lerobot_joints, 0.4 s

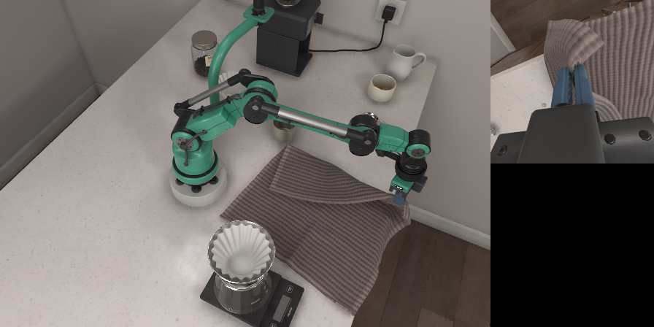R joints -12 50 99 0 82 25, 464 102 123, 13 3 -99, -22 -97 -6, 4. Camera 366 -446 841, -27 53 -80, 89 46 0
{"j1.pos": -12.3, "j2.pos": 50.1, "j3.pos": 99.3, "j4.pos": 0.3, "j5.pos": 82.2, "j6.pos": 25.4, "grip.pos": 5}

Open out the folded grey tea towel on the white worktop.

{"j1.pos": -23.0, "j2.pos": 53.7, "j3.pos": 96.1, "j4.pos": -3.1, "j5.pos": 69.7, "j6.pos": 37.7, "grip.pos": 0}
